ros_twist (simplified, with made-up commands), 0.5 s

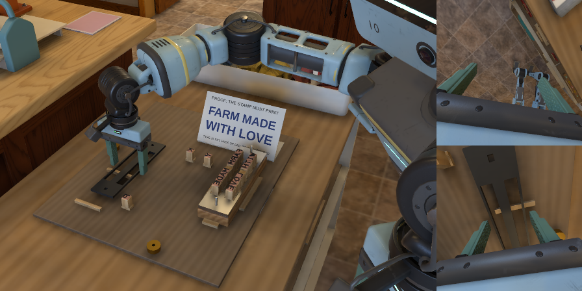R 619 -409 31, 0 0 -100, 79 -62 0, 71. L 415 307 329, 0 0 -100, 0 -100 0, 110. Base. Camera 630 496 737, -20 -78 -59, -97 23 2

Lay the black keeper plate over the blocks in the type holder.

right_twist: {linear: {x: 0.001, y: -0.002, z: -0.014}, angular: {x: 0.00, y: 0.00, z: 0.00}}
right_gripper: {position: 0.048}
left_twist: {linear: {x: 0.000, y: 0.000, z: 0.000}, angular: {x: 0.00, y: 0.00, z: 0.00}}
left_gripper: {position: 0.110}
cmd_vel: {linear: {x: 0.000, y: 0.000}, angular: {z: 0.000}}
